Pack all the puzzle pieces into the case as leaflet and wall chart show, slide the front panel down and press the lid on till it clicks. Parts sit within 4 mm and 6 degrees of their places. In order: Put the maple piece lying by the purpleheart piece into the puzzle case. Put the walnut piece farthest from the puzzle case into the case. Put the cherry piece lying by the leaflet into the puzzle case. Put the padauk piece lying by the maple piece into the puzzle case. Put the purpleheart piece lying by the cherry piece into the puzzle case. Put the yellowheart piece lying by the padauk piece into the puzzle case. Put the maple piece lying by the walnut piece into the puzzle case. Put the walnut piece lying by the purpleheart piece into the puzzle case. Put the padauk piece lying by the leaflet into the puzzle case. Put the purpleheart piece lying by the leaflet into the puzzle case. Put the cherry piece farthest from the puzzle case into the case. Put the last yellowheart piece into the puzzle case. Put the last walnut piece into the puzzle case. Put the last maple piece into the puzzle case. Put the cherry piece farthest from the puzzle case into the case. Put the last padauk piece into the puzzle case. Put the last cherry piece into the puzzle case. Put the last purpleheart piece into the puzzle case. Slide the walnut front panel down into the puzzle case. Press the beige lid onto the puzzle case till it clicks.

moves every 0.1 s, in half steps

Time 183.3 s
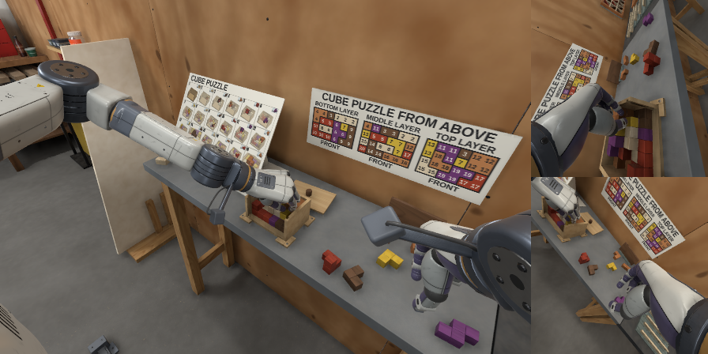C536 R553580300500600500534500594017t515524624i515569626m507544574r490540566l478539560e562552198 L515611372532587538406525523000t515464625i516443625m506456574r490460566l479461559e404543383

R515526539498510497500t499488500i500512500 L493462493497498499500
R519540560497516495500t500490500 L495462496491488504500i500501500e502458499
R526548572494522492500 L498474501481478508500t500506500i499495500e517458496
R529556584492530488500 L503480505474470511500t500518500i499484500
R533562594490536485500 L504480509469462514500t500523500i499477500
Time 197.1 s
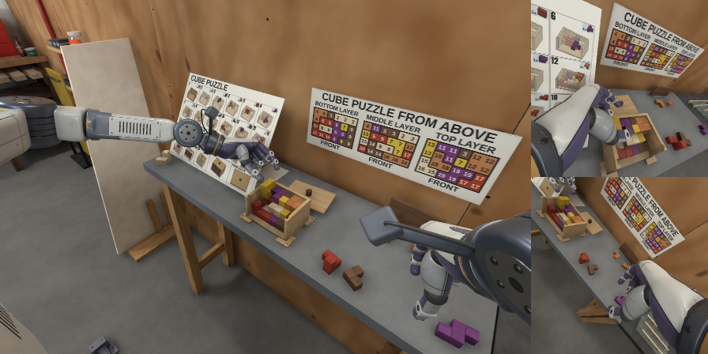C536 R553580300500600500535500594031t515515625i515579626m507544574r490540566l479539560e562545196 L504598393564556447437499423033t515486625i515420625m506456574r490460566l478461560e379557380

L503480498518500522500
L502484496523502530500
L503488493530502536500
L503490493533502540500
L505494494537502543500
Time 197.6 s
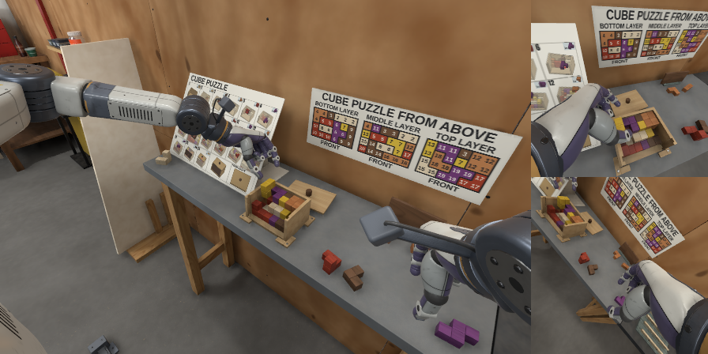C536 R553580300500600500535500594031t515515625i515579626m507544574r490540566l479539560e562545196 L503595392545581462436499423034t515487625i515419625m506456574r490460566l478461560e385542382

L505498494537502543500e558452503
L507502493534502542500
L505504494532500539500
L505506497527500532500
L503508498523502526500
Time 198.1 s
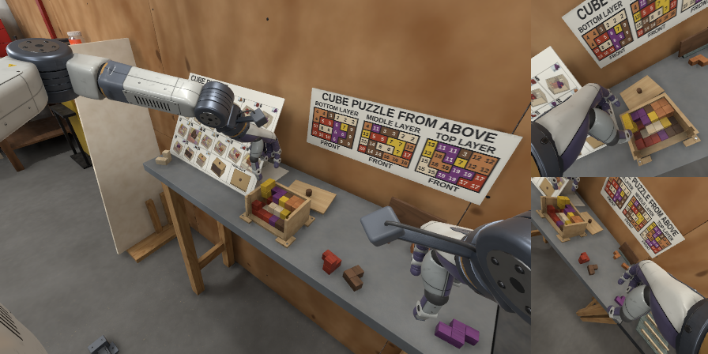C536 R553580299500600500535500594031t515515625i515579626m507544574r490540566l479539560e562545196 L504596392513598488436500424034t515487625i515419625m506456574r490460566l478461560e399532382

L502518499513502515500
L501528497505500507500
L499524498
hold
hold
